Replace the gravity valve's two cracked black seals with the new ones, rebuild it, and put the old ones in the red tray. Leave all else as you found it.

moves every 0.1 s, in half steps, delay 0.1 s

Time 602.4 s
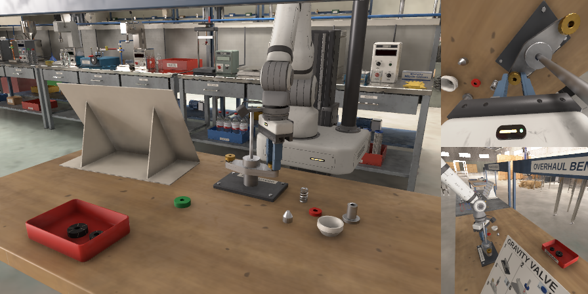C519 R535592470500600501476499597027e555463529

R500500500500586500500
R500502500500594500500
R500502500500596500500
R500502500500596500500
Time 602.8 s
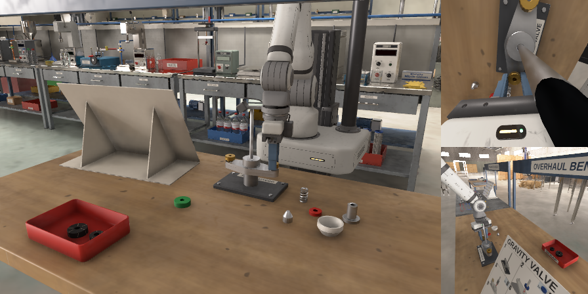C519 R535593469501600501536499593027e555463528

R500502500500596500500
R500502500500596500500
R500502500500592500500
R500502500500576500500
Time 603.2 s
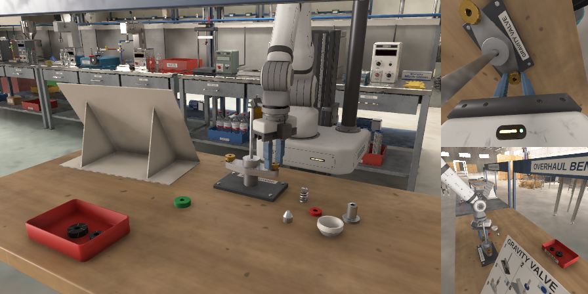C519 R534593469501600500588499548027e555463528

R500502500500556500500
R500502500500532500500
hold
hold
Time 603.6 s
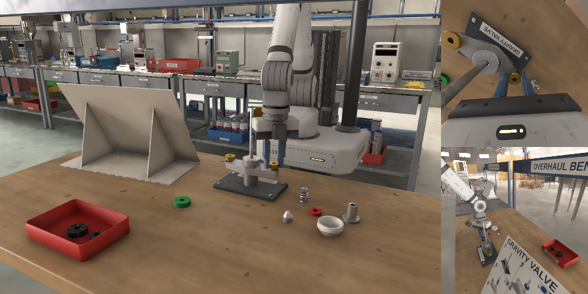C519 R534593469501600500599499515027e555463528

hold
R500502500500500500514
R500502500500500500508
hold
hold
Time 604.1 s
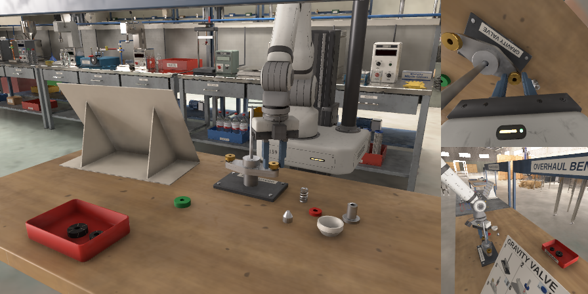C519 R534593469501600500599499515035e555463528

R500498500
hold
hold
R500500500500498500504
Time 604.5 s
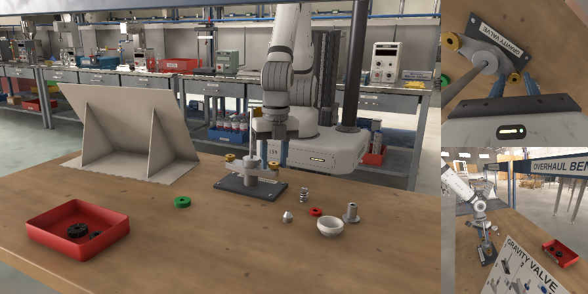C519 R534593469501600500599499515038e555463528

hold
hold
hold
R500500500500482500500
R500500500500458500500
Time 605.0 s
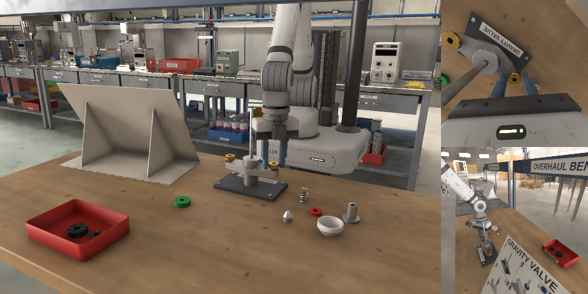C519 R534593469501600500599499516035e555463528

R500500500500434500500
R500500500500416500500
R500500500500406500500
R500500500500404500500
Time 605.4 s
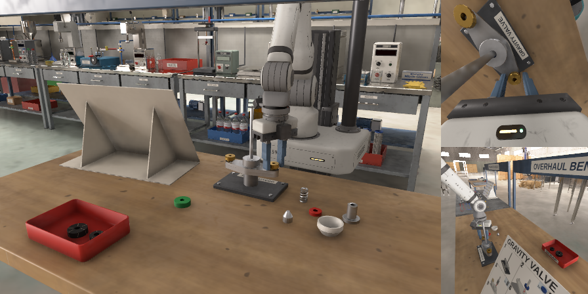C519 R534593469501600500583499556035e555463528

R500500500500404500500
R500498500500404500500
R500498500502404499500
R500500500502406499500
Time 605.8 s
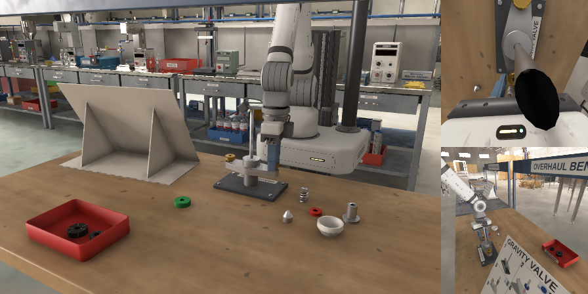C519 R535593469501600501527499596035e555463528

R500500500500422500500
R500500500500444500500
R500498500500470500500
hold
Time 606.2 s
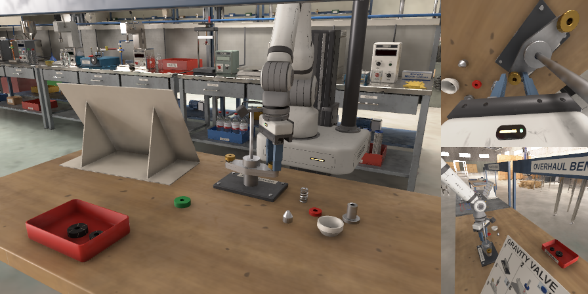C519 R535593470500600502472498596035e555463528

hold
hold
R500500500500500500465
hold
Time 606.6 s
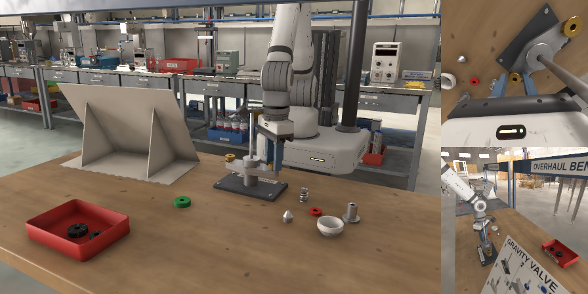C519 R535593470500600502468498595035e555463528

hold
R500500500
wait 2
R500500500500520500500
R500500500500542500500
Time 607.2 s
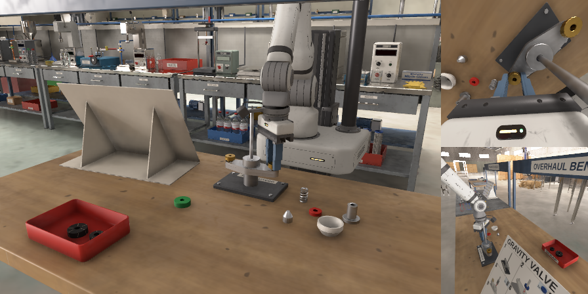C519 R535593470500600502467498595026e555463528

R500500500500566500500
R500500500500584500500
R500500500500594500500
R500500500500596500500
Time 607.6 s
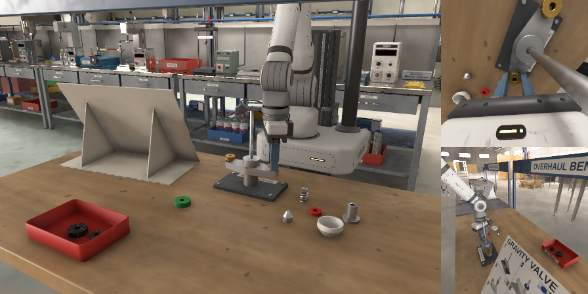C519 R535593470501600502511498599026e555463528

R500500500500598500500
R500500500500598500500
R500500500500596500500
R500500500500592500500
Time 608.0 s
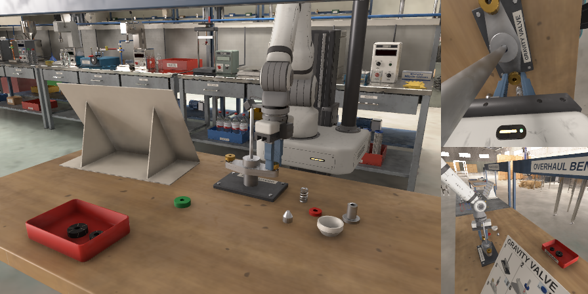C519 R535593469502600501572498569026e555463528

R500500500500576500500
R500500500500556500500
R499500498500532500500
hold
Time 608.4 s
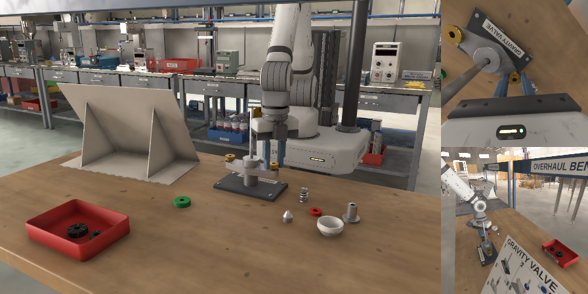C519 R534593469502600500598498521026e555463528

hold
hold
R499500498500498500515
R499500498500498500509
hold
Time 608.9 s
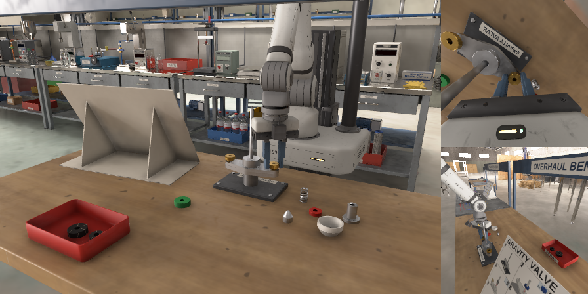C519 R534593469502600500599498515026e555463528

hold
R501500502500500500500
hold
hold
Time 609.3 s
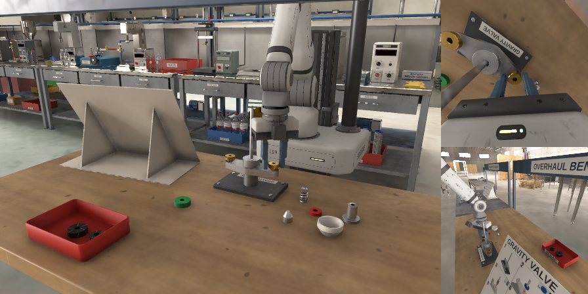C519 R534593469502600500599498516035e555463528

hold
R500500500500480500500
R500500500500458500500
R500500500500434500500
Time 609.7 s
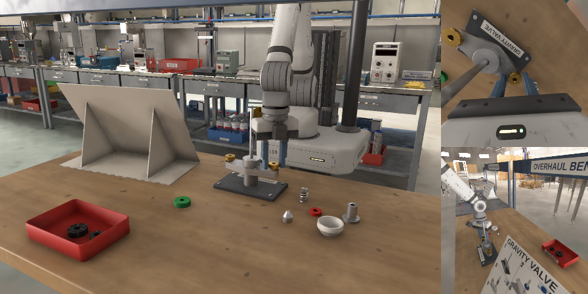C519 R534593469502600500597498525035e555463528

R500500500500414500500
R500500500500406500500
R500500500500404500500
R500500500500404500500
